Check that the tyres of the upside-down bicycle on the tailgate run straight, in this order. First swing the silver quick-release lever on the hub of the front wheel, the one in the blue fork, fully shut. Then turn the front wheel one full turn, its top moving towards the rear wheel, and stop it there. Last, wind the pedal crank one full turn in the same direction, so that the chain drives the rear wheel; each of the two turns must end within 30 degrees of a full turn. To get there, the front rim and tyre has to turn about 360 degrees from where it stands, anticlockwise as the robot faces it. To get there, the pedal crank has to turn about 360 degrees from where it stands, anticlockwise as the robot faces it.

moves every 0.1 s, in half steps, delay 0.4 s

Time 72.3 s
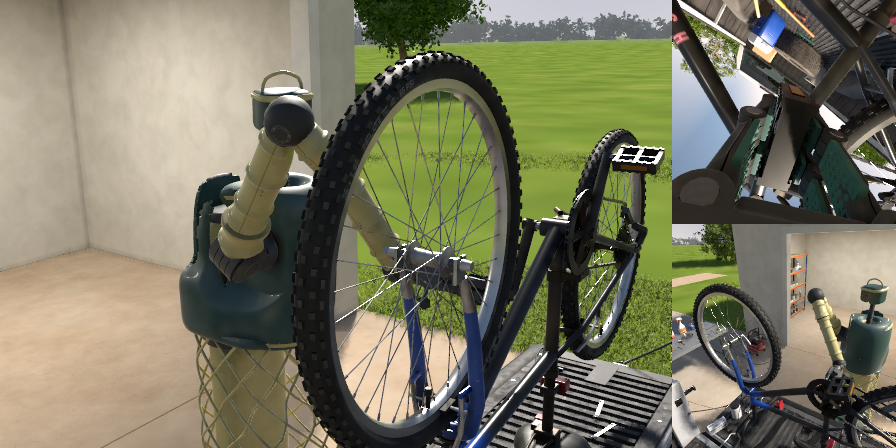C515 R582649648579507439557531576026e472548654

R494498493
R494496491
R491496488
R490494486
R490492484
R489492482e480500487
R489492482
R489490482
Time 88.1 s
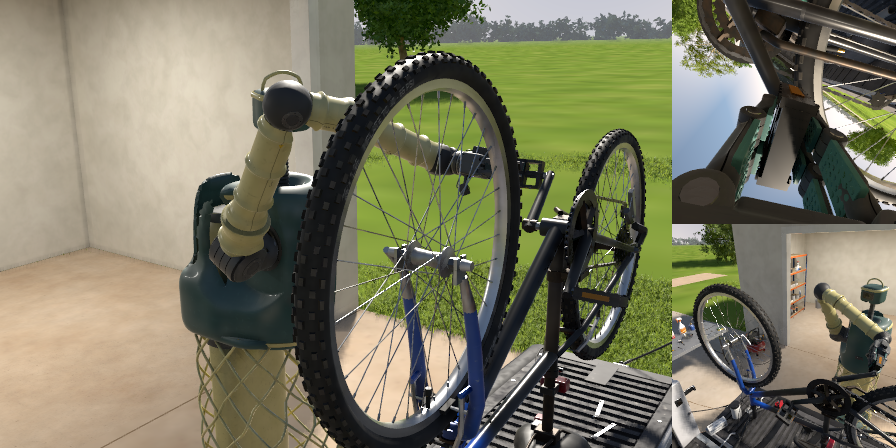C515 R612588689579506438557531576026e472540665

R505546505
R505546503e523516494
R502544501
R502544500
R500546498
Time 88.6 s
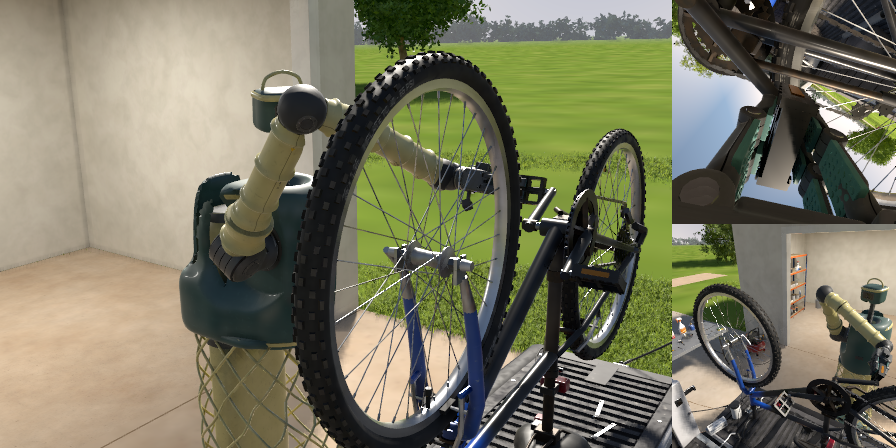C515 R615599692579506439557531576026e480543667

R497546495
R494544491e515518488
R491542490
R491544490
R489542488
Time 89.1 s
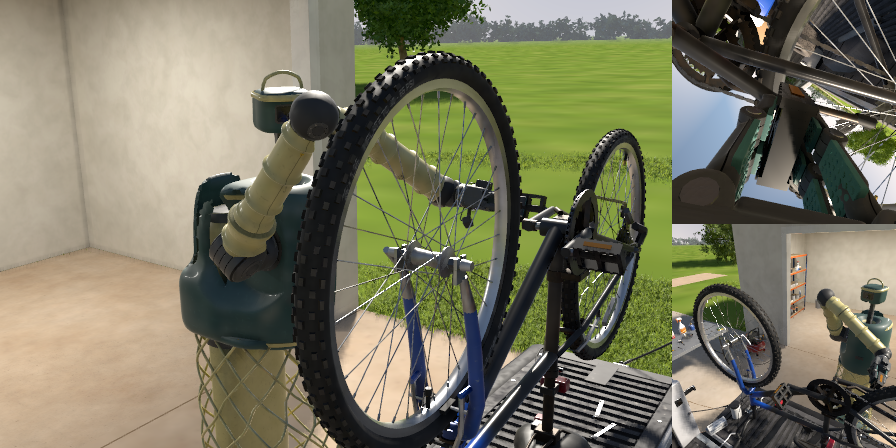C515 R615611693579506439557531576026e487547667

R488542486
R488540485
R487538483e507518480
R487536481
R486536477
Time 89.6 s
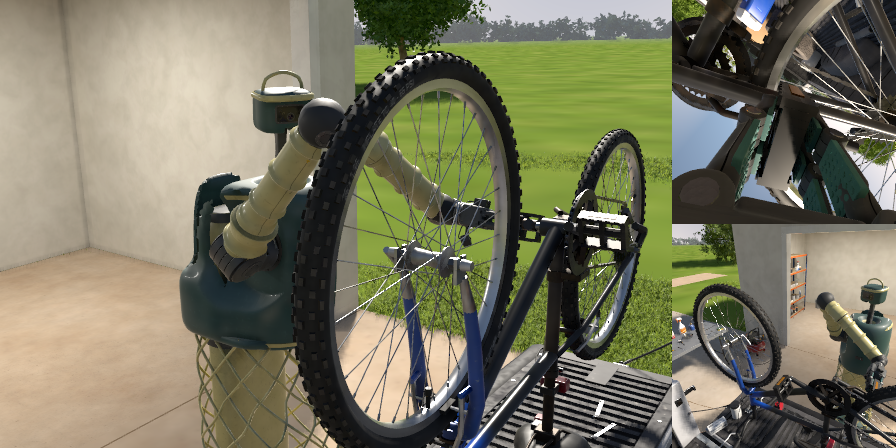C515 R614623691579506439557531576026e491551665

R483534475
R483532473
R482532471
R482530470
R479528468
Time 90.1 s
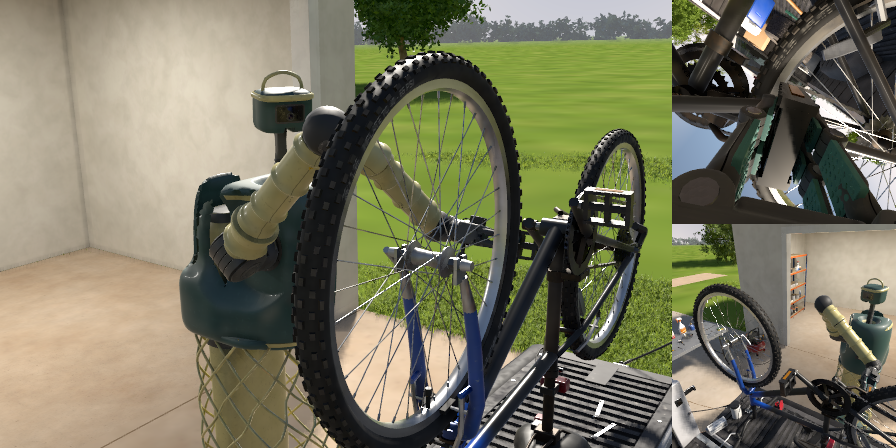C515 R611634687579506439557531576026e494555661

R479526468e489514472
R479524466
R479520466
R478518464
R478514464
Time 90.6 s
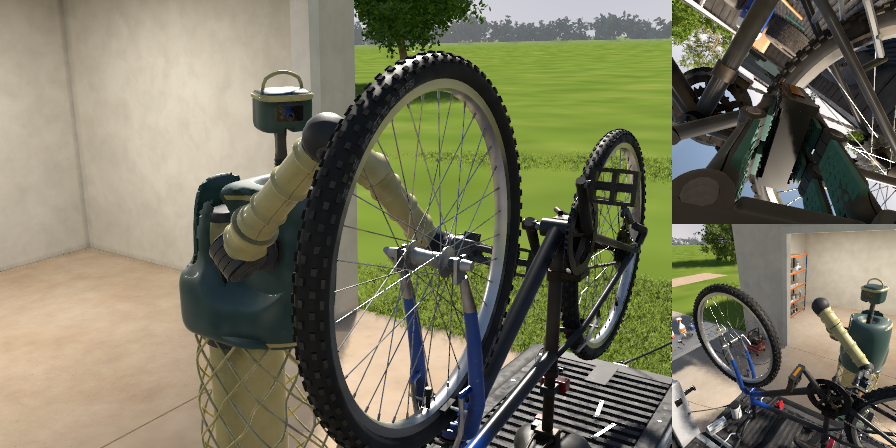C515 R606642680579505439556531576026e493559656

R476514463
R476512461e474508472
R474510461
R473506459
R474504461
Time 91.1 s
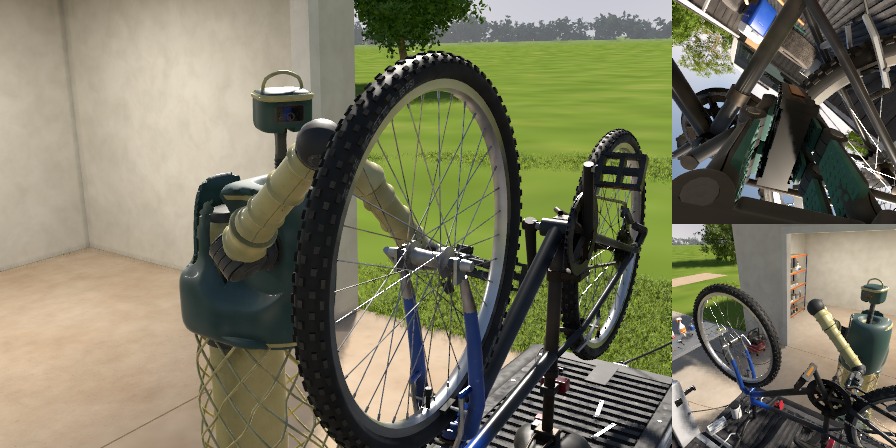C515 R600648672579505439556531577026e490561649

R474500463
R474498463
R474496463e461500475
R477494465
R479492468
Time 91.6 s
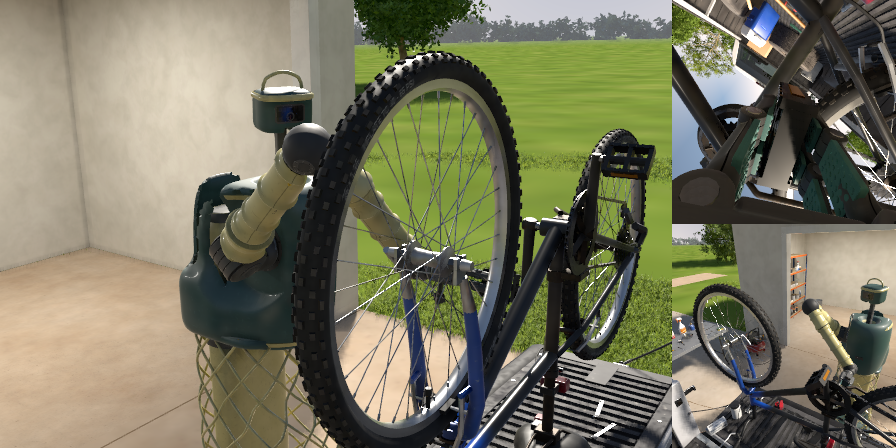C515 R593651662580505440556531577026e482563642

R483490473
R484490477
R487490481
R492492485
R496494491
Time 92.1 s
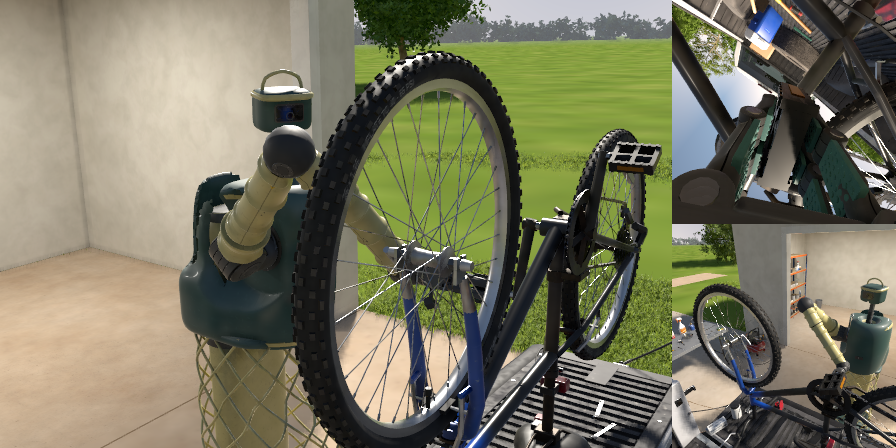C515 R586651653580506440556531577026e472562636

R499494494
hold
hold
hold
hold
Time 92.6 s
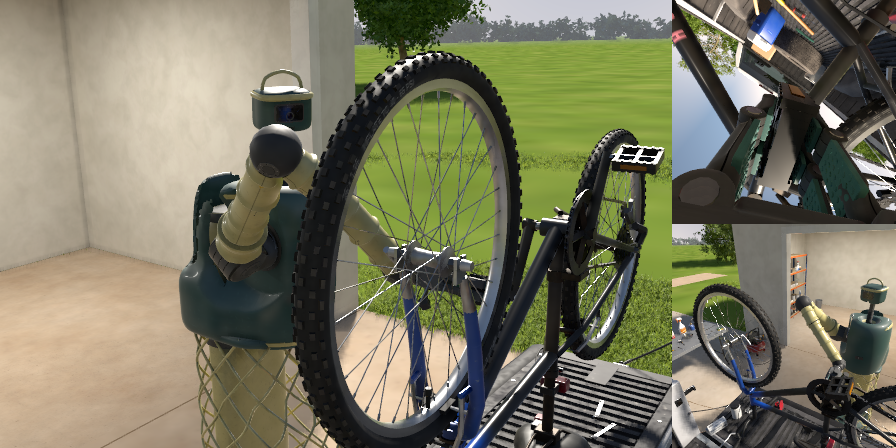C515 R582649648579506440556531577026e466562634

hold
hold
hold
hold
hold
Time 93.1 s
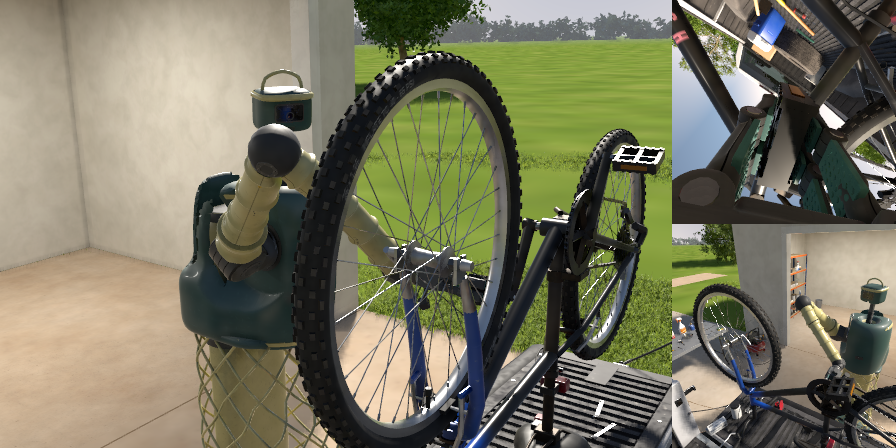C515 R582649648579506439556531577026e465562634

hold
hold
hold
hold
hold
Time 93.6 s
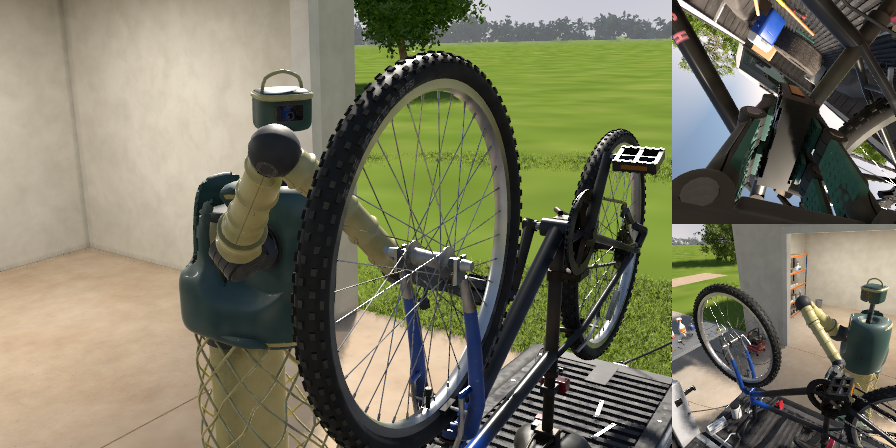C515 R582649648579506439556531577026e465561634

hold
hold
hold
hold
hold
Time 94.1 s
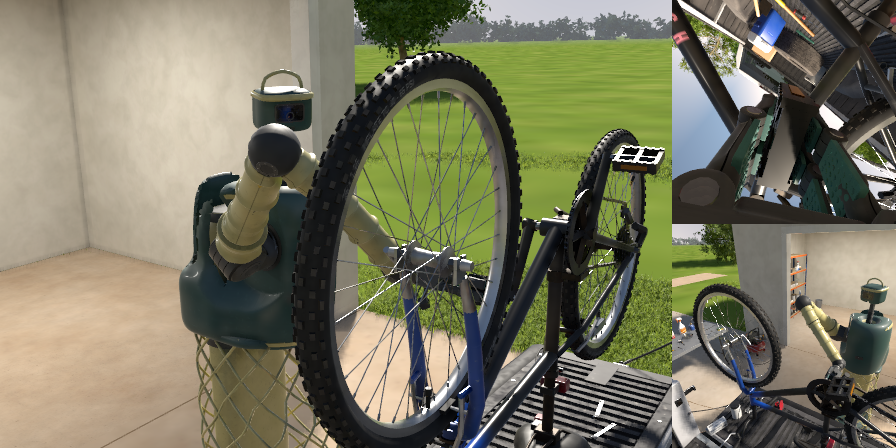C515 R582649648579507439556531577026e465561634

hold
hold
hold
hold
hold
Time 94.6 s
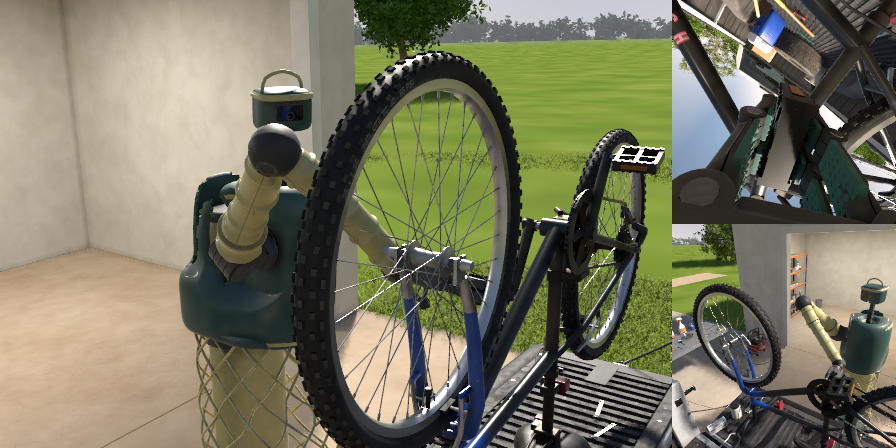C515 R582649648579507439556531577026e465561634

hold
hold
hold
hold
hold
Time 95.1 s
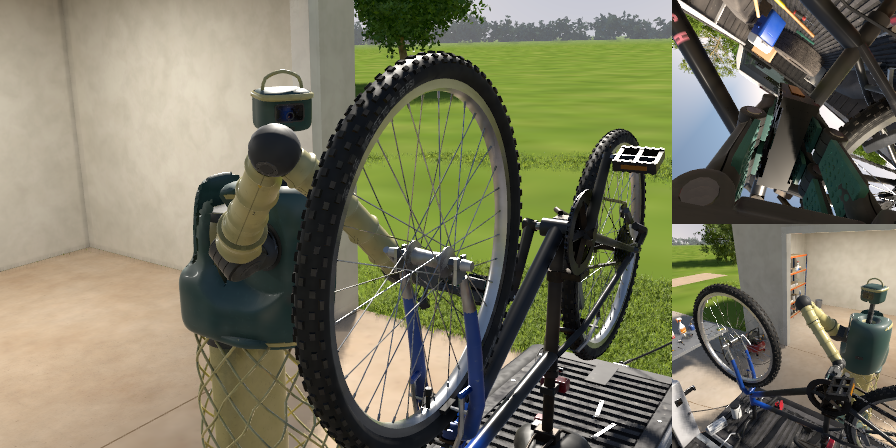C515 R582649648579507439557531576026e465561634

hold
hold
hold
hold
hold
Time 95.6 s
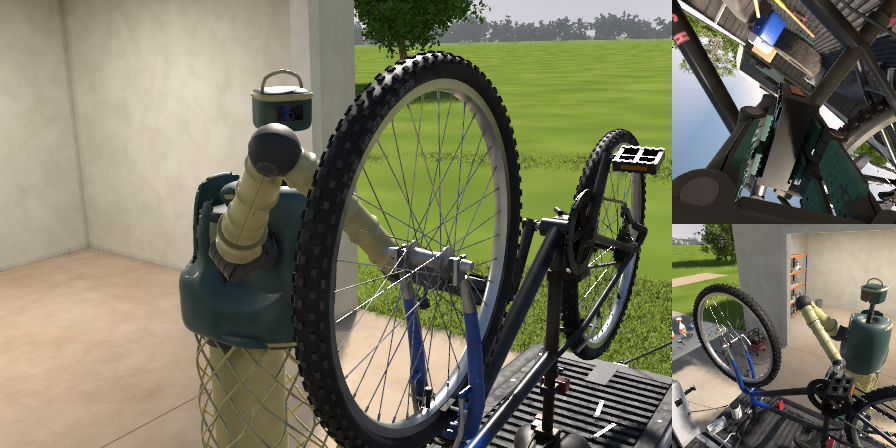C515 R582649648579507439557531576026e465561634

hold
hold
hold
hold
hold
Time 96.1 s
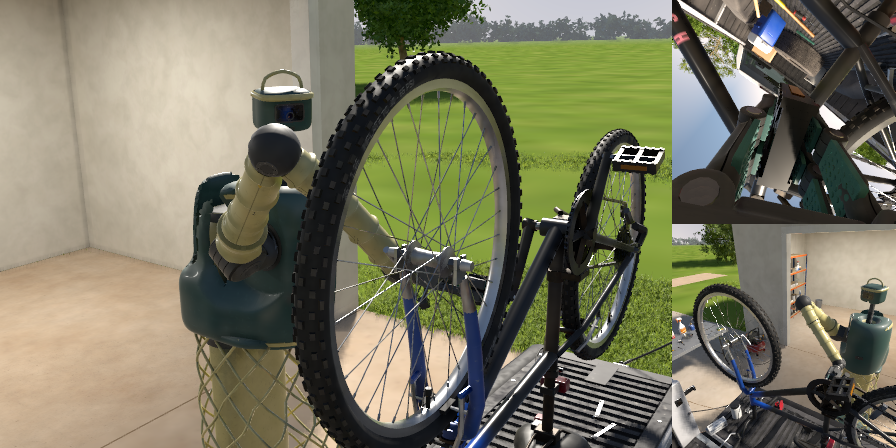C515 R582649648579507439557531576026e465561634

hold
hold
hold
hold
hold
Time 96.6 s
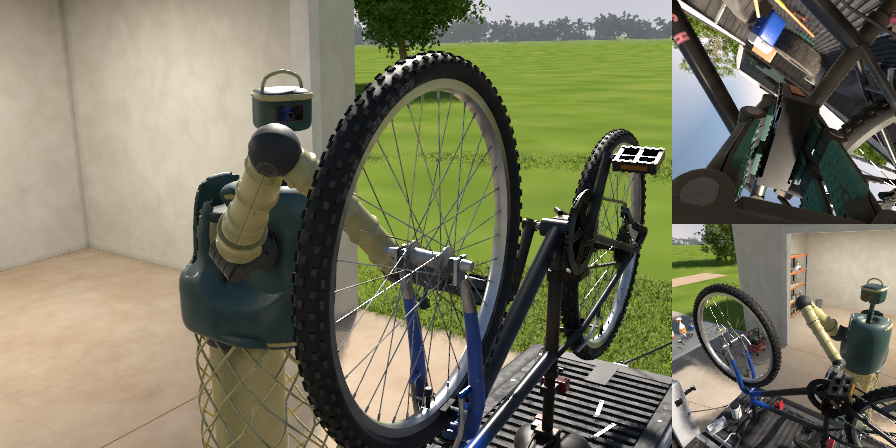C515 R582649648579507439557531576026e465561634

hold
hold
hold
hold
hold
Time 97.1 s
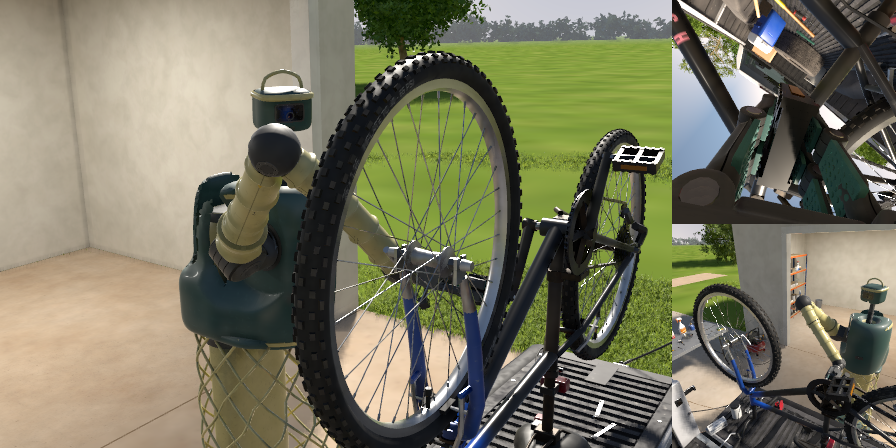C515 R582649648579507439557531576026e465561634

hold
R502500500500500500514
R502502500500500500520
hold
R500500502500500500514
